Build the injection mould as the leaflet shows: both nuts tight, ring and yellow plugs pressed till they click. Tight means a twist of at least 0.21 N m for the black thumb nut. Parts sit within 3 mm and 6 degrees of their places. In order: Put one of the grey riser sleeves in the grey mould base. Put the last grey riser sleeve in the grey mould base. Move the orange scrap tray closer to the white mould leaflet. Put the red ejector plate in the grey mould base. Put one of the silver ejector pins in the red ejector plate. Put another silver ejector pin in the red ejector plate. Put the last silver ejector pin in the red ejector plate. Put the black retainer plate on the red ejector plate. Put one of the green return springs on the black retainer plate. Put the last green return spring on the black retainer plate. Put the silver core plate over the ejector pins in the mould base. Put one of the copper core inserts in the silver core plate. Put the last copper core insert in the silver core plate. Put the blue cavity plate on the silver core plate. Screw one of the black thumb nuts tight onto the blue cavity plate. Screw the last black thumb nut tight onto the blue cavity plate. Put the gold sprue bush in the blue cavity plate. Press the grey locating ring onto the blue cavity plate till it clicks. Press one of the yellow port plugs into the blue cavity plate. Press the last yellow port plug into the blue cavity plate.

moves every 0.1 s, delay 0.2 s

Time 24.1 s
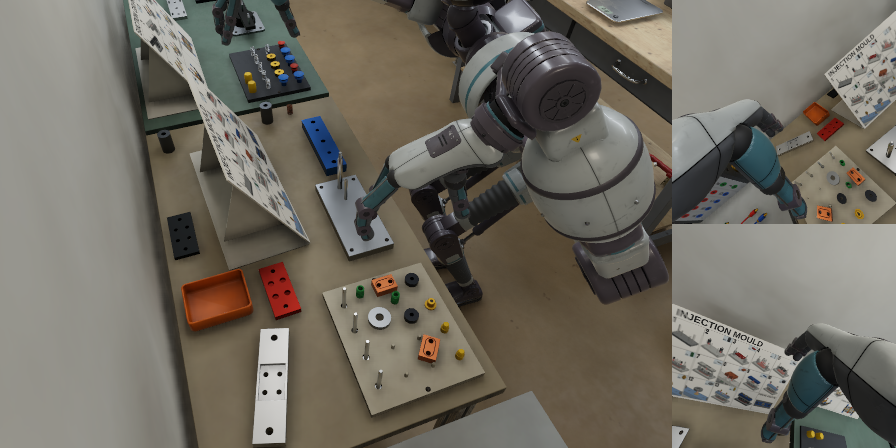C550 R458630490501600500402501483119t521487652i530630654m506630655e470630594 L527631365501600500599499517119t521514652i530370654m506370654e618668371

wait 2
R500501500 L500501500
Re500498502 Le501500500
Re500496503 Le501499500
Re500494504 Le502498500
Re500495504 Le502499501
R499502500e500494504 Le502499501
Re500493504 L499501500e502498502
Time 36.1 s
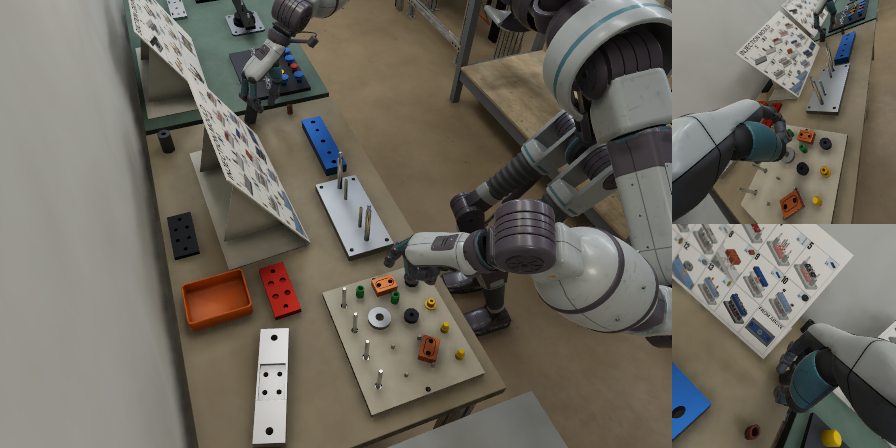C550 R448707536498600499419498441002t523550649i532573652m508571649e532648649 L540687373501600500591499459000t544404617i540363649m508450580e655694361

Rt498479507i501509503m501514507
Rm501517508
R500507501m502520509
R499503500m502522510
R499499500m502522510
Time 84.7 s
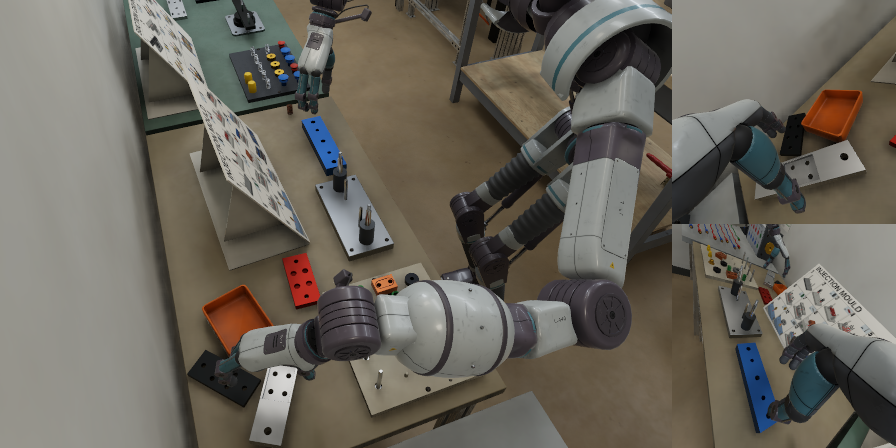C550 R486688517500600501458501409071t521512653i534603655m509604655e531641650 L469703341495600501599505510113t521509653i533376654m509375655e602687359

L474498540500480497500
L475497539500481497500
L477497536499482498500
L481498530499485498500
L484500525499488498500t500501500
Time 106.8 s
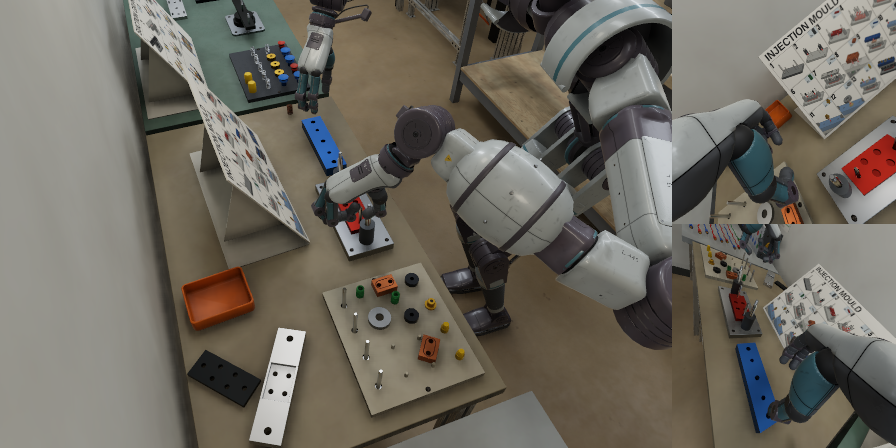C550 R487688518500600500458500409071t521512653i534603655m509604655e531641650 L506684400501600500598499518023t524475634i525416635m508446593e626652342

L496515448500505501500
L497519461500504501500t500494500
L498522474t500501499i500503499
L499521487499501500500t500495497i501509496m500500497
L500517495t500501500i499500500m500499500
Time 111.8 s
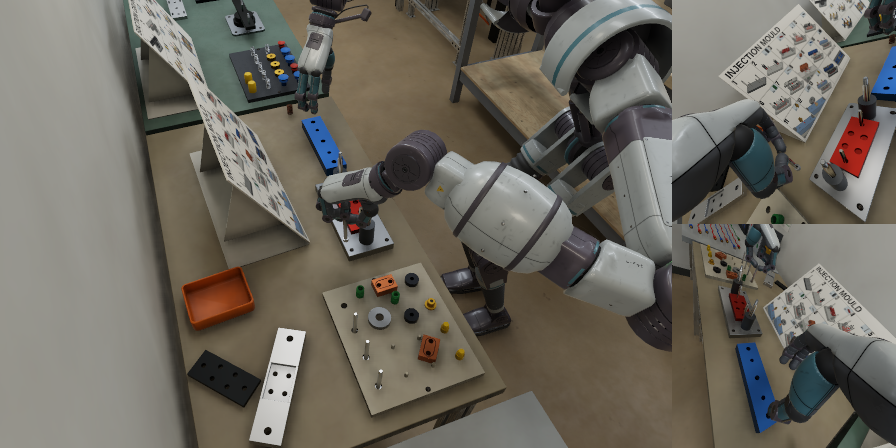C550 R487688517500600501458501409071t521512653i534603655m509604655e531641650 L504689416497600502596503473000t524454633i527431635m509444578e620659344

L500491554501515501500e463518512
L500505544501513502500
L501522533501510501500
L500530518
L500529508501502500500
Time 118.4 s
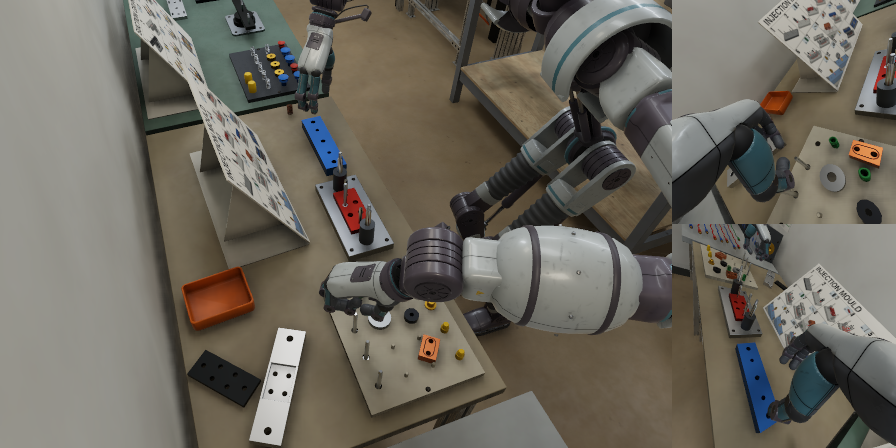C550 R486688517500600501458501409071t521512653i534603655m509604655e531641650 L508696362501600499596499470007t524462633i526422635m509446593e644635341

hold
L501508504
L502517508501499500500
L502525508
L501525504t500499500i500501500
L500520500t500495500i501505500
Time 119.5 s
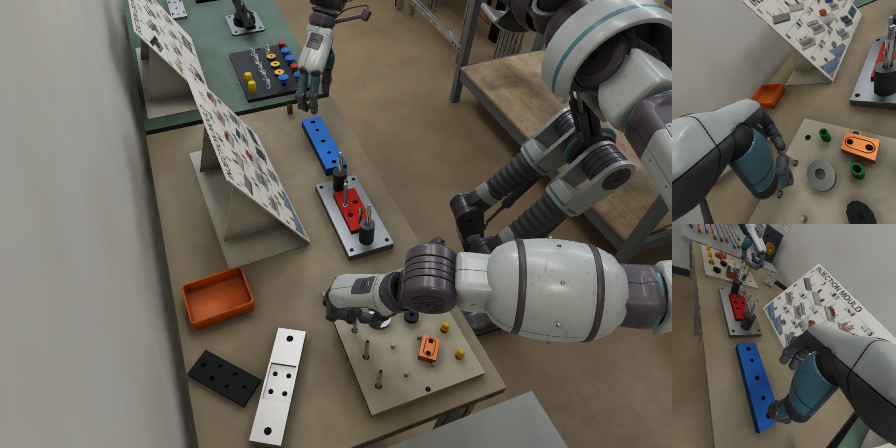C550 R486688517500600501458501409071t521512653i534603655m509604655e531641650 L509708365501600500596499471000t524457633i527427635m509446593e644638341

Lt500501500i500501500
Lt500499499i500501499m500500499
Lt501497498i501503497m500500496
Lt501495498i501504497
Lm500500496
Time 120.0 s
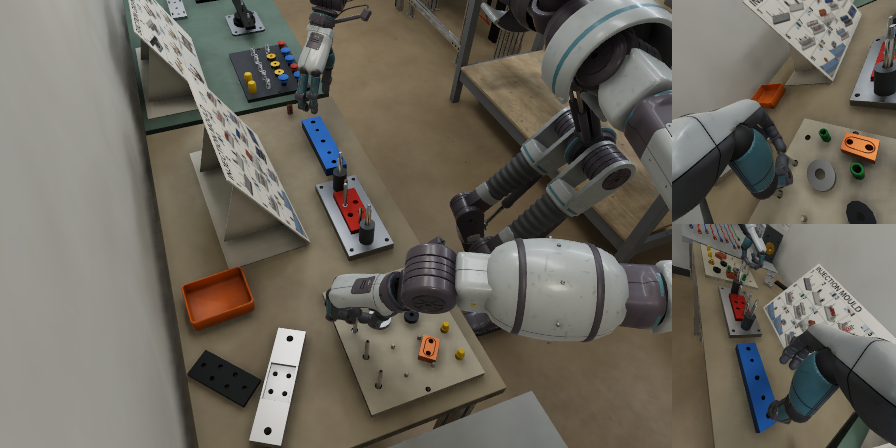C550 R486688517500600501458501409071t521512653i534603655m509604655e531641650 L509708365501600500596499471000t524457633i527431635m509446593e644638341

Lt501495499i501504499m500500496
Lm500500496
Lm500500496
Li500506498m500500496
Lm500500496
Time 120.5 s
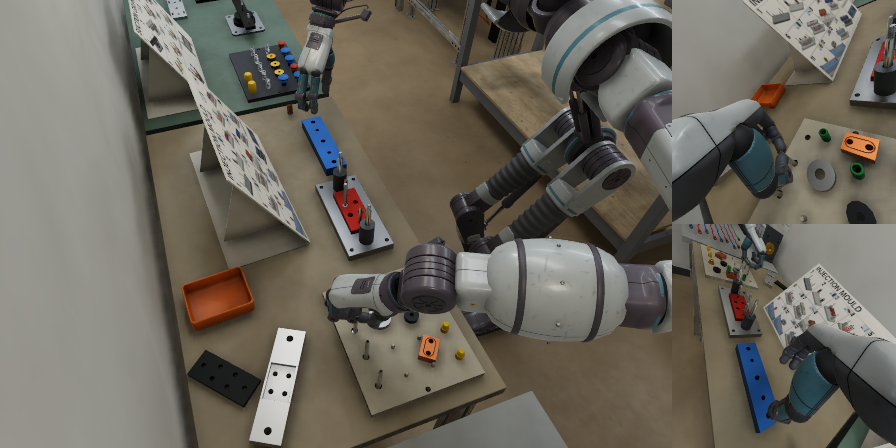C550 R486688517500600501458501409071t521512653i534603655m509604655e531641650 L509708365501600500596499471000t525455633i528431635m509446586e644638341

hold
Lt500495498m500500497
hold
Li501505497m500499498
L500499500
L500493500
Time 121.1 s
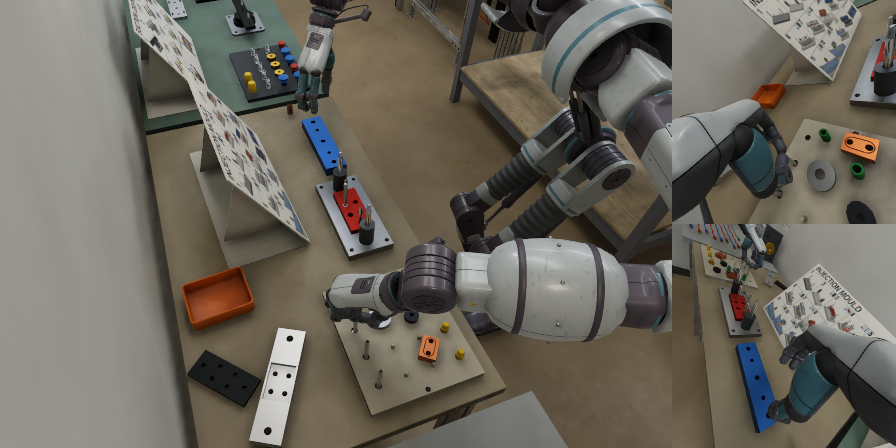C550 R486688517500600501458501409071t521512653i534603655m509604655e531641650 L509708365501600500596499471000t524455633i527432636m509445580e644638341

L500486500
L500481500
L500482500
L500488500
hold
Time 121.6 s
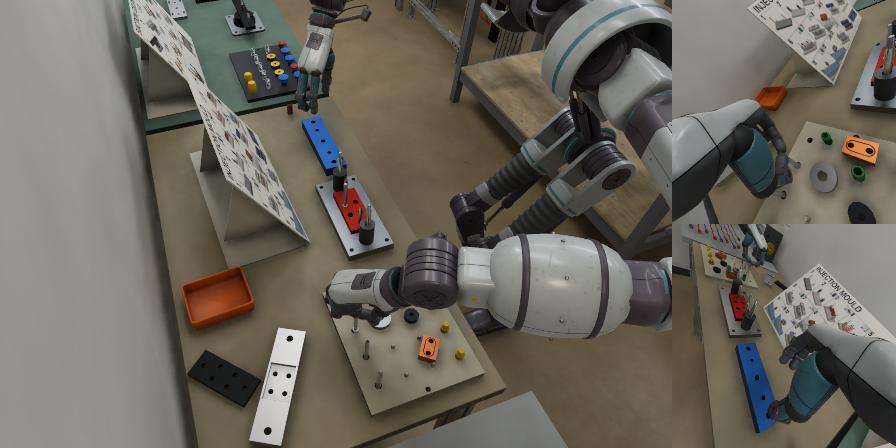C550 R486688517500600501458501409071t521512653i534603655m509604655e531641650 L509703365501600500596499471000t524455633i527432635m509445579e644636341

hold
hold
L500486505500502500500
L500474514500505500500
L501468531500511500500
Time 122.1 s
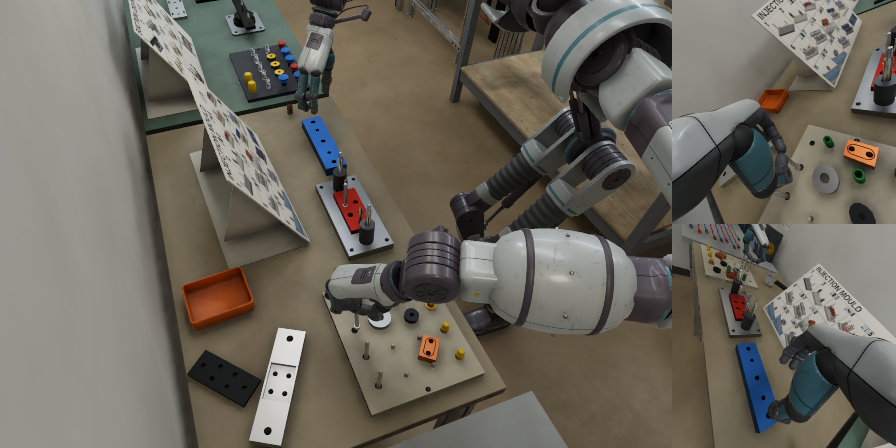C550 R486688517500600501458501409071t521512653i534603655m509604655e531641650 L509699366501600500596499471000t524455633i527432635m509445579e644636341

L501474547501517500500
L501478556502520500500e481519500
L501482559502521500500
L501483559502522500500
L501483559502522500500
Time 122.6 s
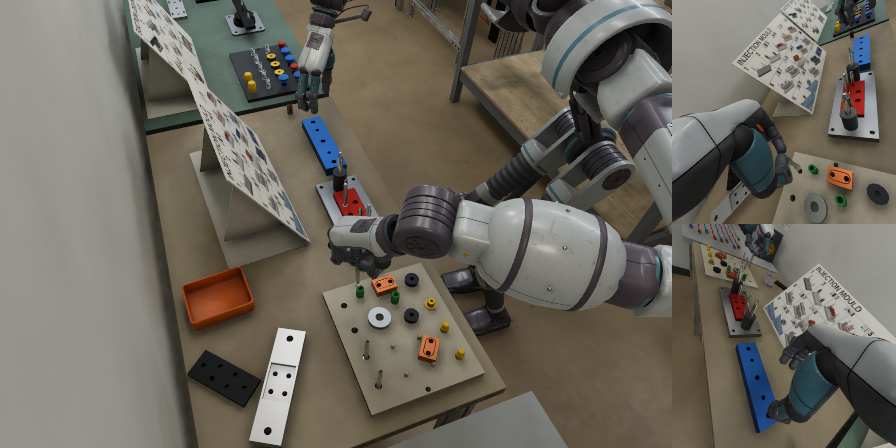C550 R487688517500600501458501409071t521512653i534603655m509604655e531641650 L509686387500600501584500446000t524455633i527432635m509445579e638642341

L501482560502521499500
L501483560502521499500
L501483560502522500500
L500484560502522500500e449524514
L501484560502521500500
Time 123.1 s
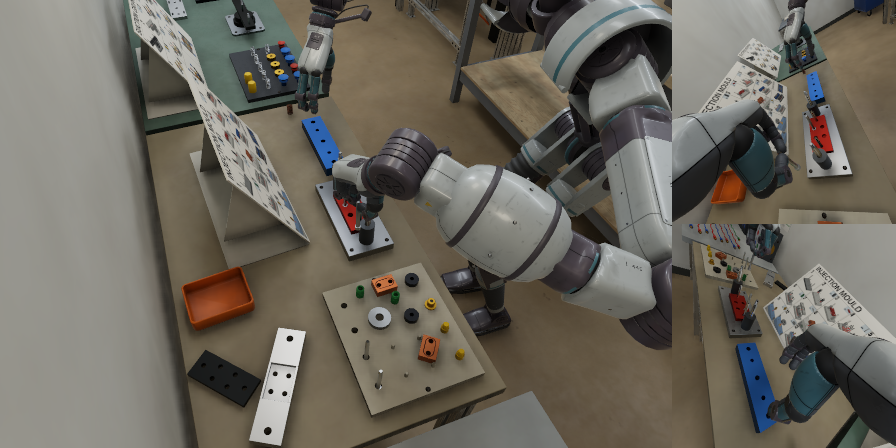C550 R486688517500600501458501409071t521512653i534603655m509604655e531641650 L510678417500600503559502419000t524455633i527432635m509445579e618657344

L501486559502521500500
L501502553502519500500
L500520545501516501500
L501539530501511500500
L501547517501506500500
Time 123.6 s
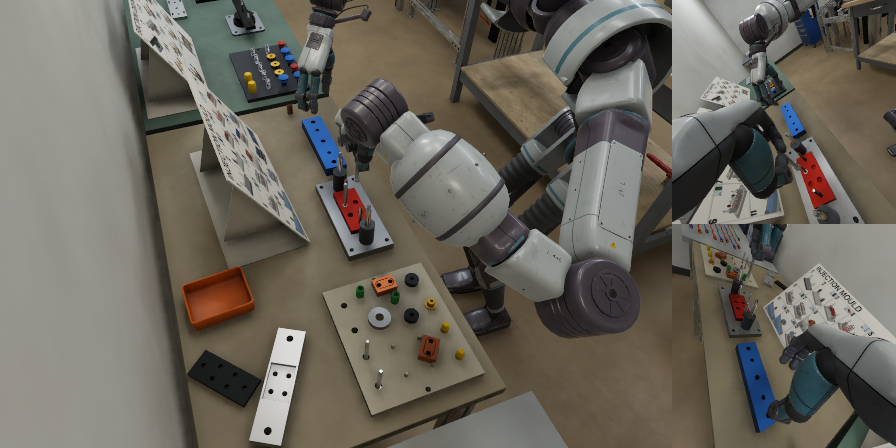C550 R486688518500600501458501409071t521512653i534603655m509604655e531641650 L510676444501600505529505404000t524455633i527432635m509445579e594668353

L500546506
L500538502501501501500
L500527501
L500519501
L500509500e503499499
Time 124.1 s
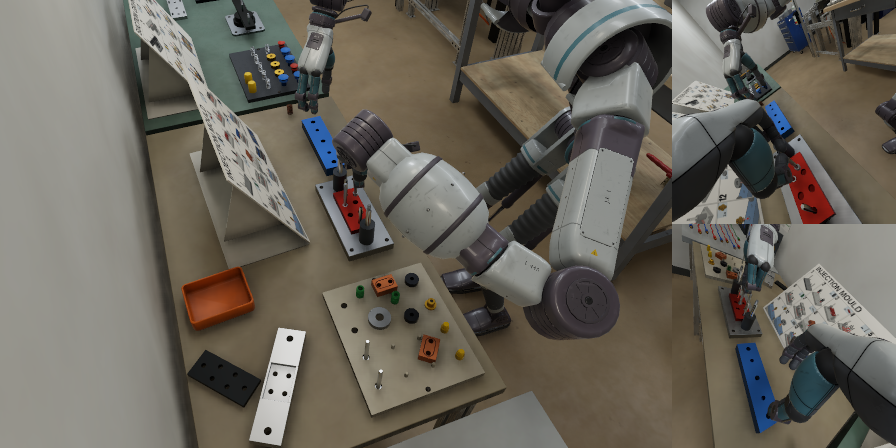C550 R487688517500600501458501409071t521512653i534603655m509604655e531641650 L510696449501600506523506403000t524455633i527432635m509445579e597677356

hold
hold
hold
hold
L501500500499500500500t502495498
L501501499499500499500
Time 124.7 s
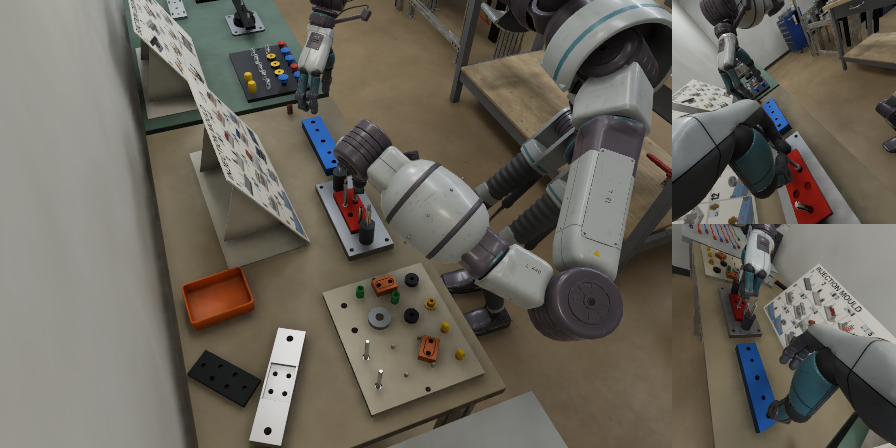C550 R486688517500600501458501409071t521512653i534603655m509604655e531641650 L510699449501600506523506403000t524455633i527432635m509445579e598677355

hold
hold
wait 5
L500503500
L500505500
hold
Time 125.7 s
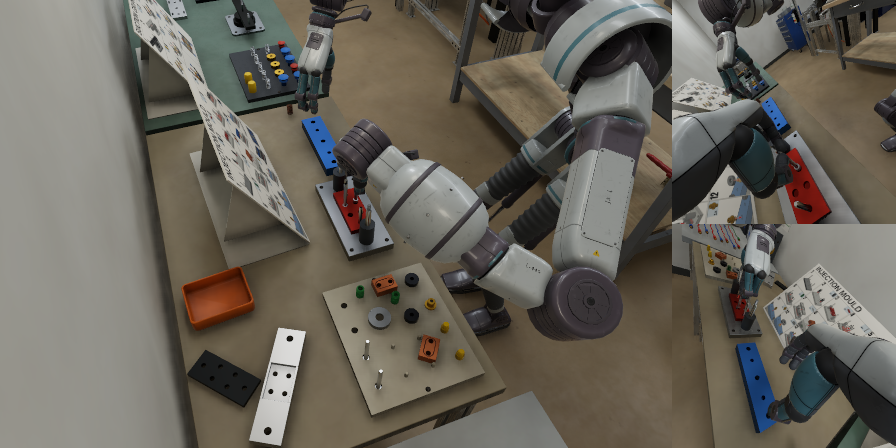C550 R486688517500600501458501409071t521512653i534603655m509604655e531641650 L510699448501600505523505403000t525455633i527432635m509445579e598677355

L500501500
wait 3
L500502500
L500503500t501496498i501504498
L500503500t500499499i500501499
L500502500t500501500i500499500
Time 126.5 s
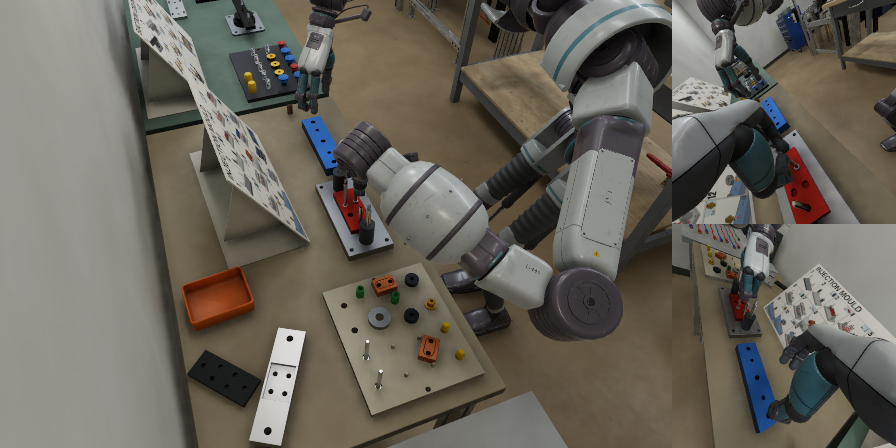C550 R486688517500600501458501409071t521512653i534603655m509604655e531641650 L511701448502600505523505403000t525455633i527432635m509445579e598678356

hold
Lt500501500i500499500
Lt500501500
Lt500503500i499497500
Lt500508500i499491499m500501504
Lt500506500i499492499m500500507
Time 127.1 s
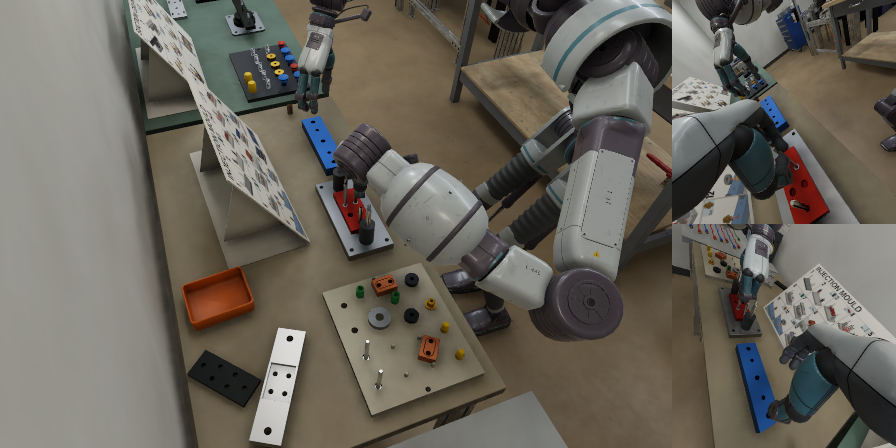C550 R486688517500600501458501409071t521512653i534603655m509604655e531641650 L511701448501600505523505403000t524457633i527429636m509445579e598678356

Lt500503500i499495500m500500507
Lt500499500m500500508
L500490500m499500506
L500477499m499501505
L500464492499497500500m500500503
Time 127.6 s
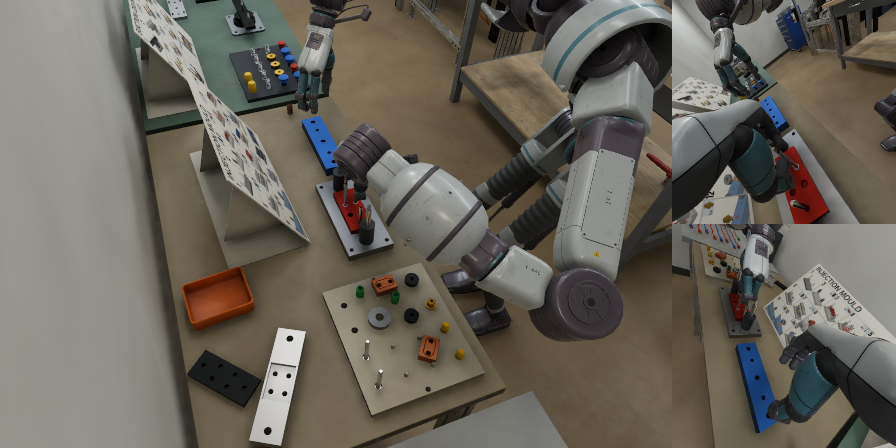C550 R486688517500600501458501409071t521512653i534603655m509604655e531641650 L511701448502600505523505403008t524462633i526422635m509445590e598677356

L501459481499494500500m500500502
L501466465499488500500
L502482452500484499500
L503496444499481499500e547472478
L502502441499481499500e550470480
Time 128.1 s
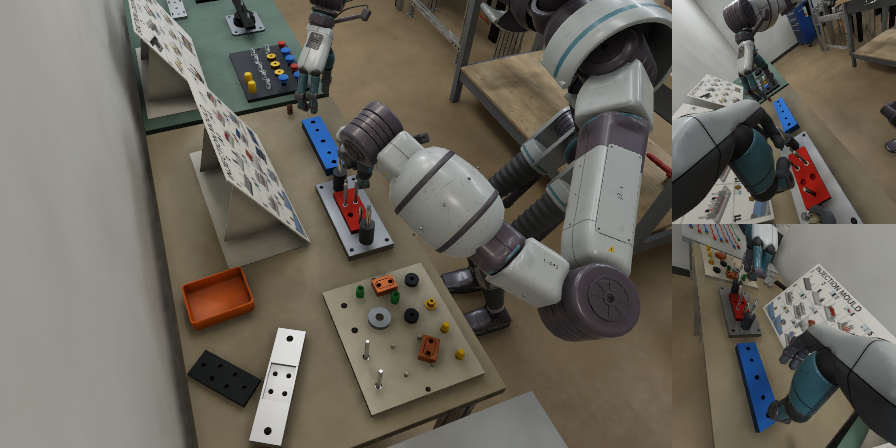C550 R486688518500600500458500409071t521512653i534603655m509604655e531641650 L511685436501600504537504407007t524461633i526422636m508446593e604668350

L502503442499481500500e550468483
L502503443499481500500e546467487
L503504443498481499500e543466489
L502502442498480500500
L502503442499480500500
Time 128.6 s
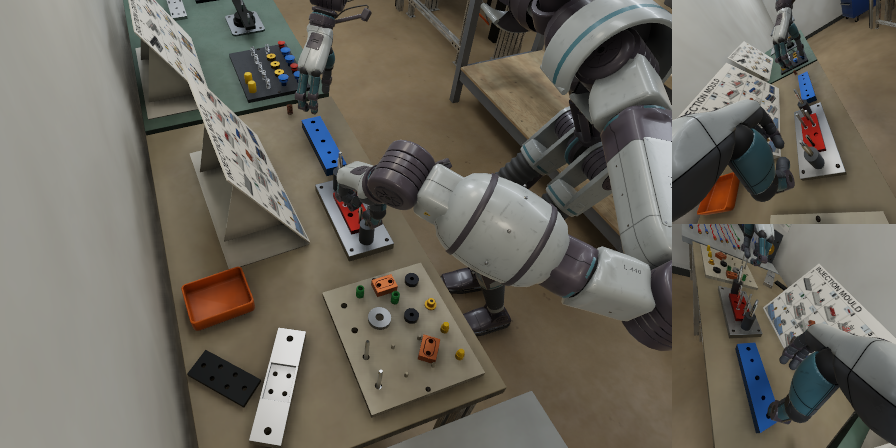C550 R487688517500600500458500409071t521512653i534603655m509604655e531641650 L512686407501600503565501424007t524461633i526422636m508446593e628652342

L502503443499481500500
L502503443498481500500
L502502443498481500500
L502503443498481500500
L502503443498481501500
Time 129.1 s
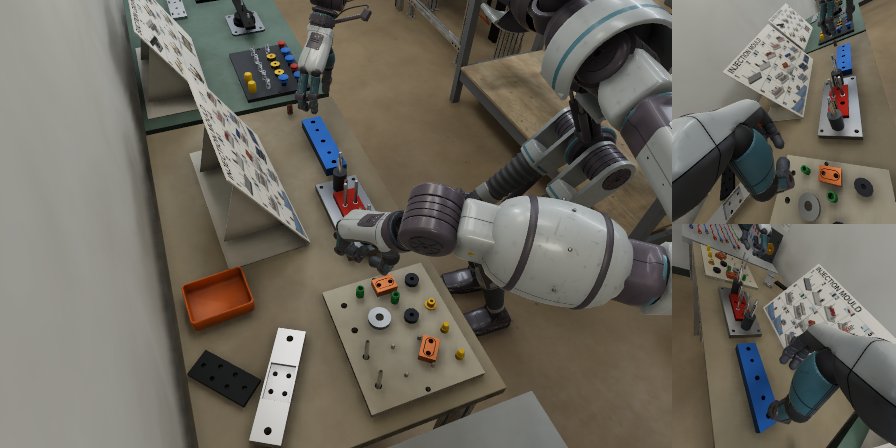C550 R487688517500600500458500409071t521512653i534603655m509604655e531641650 L513687378501600501587500450007t524461633i526422636m508446593e644635340

L502505446498481501500
L502506450499483501500
L502512461499487500500
L501517471499490500500
L500519484499494500500
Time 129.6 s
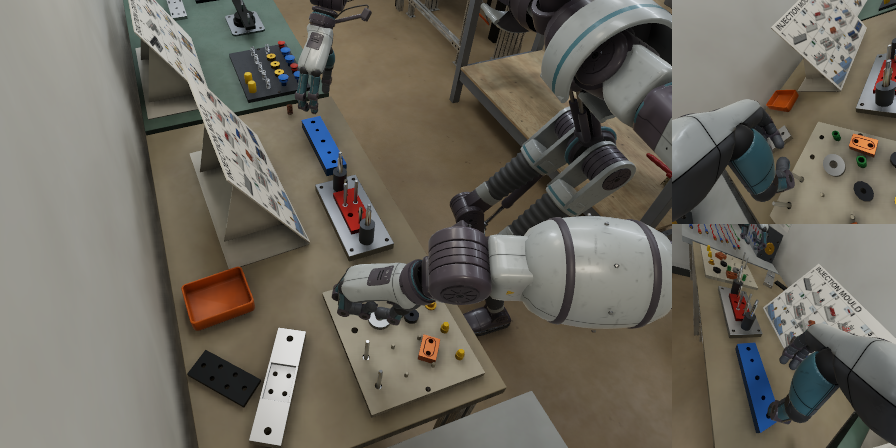C550 R487688517500600500458500409071t521512653i534603655m509604655e531641650 L515690353501600500597500478007t524461633i526422636m508446593e651623341

L500515493
L500509498499499500500
hold
L500501500
hold
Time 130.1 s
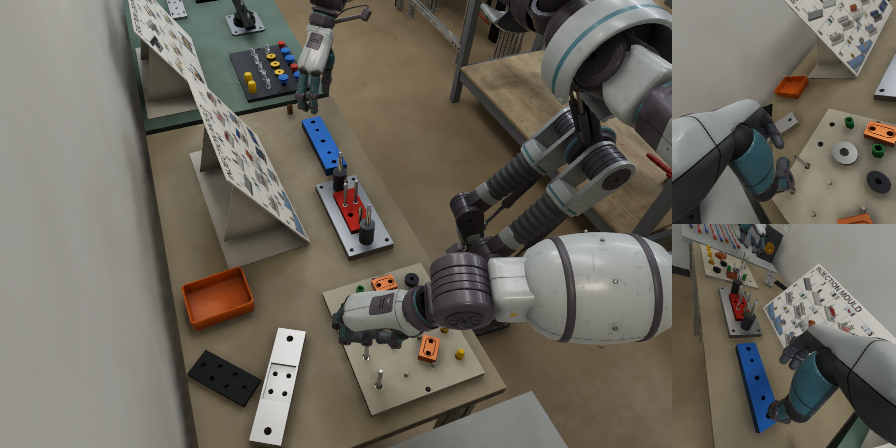C550 R486688517500600501458501409071t521512653i534603655m509604655e531641650 L515696348501600499599499484007t524461633i526422636m508446593e651624341

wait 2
L499508505
L499517509501500500500
L499525509
L500525504t500499501i500502500
L500521501t500496501i501505500
